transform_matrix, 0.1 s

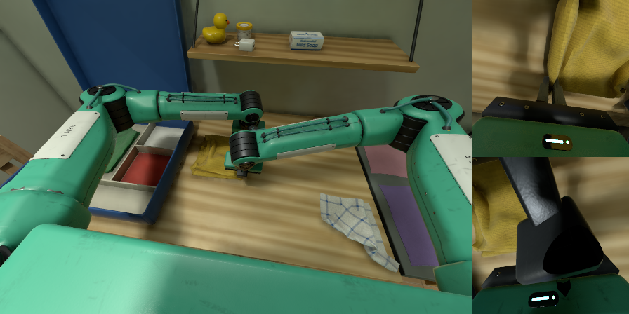R 476 39 39, 33 3 -94, 1 -100 -3, 7. L 617 40 40, 23 2 -97, 0 100 2, 8. Base. Head 9 52. Camera 131 12 557, 61 9 -79, 15 -99 0
right matrix: 0.945 0.006 0.327 0.476 -0.003 -1.000 0.026 0.039 0.327 -0.026 -0.945 0.039; gripper: 0.007
left matrix: -0.974 -0.002 0.228 0.617 0.003 1.000 0.022 0.040 -0.228 0.022 -0.973 0.040; gripper: 0.008
base: 0.000 0.000 0.000
head: 0.152 0.899

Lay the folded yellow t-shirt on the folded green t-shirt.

right matrix: 0.918 0.006 0.396 0.469 0.006 -1.000 0.000 0.047 0.396 0.003 -0.918 0.066; gripper: 0.004
left matrix: -0.956 -0.007 0.295 0.610 -0.007 1.000 -0.001 0.049 -0.295 -0.003 -0.956 0.068; gripper: 0.007
head: 0.149 0.899
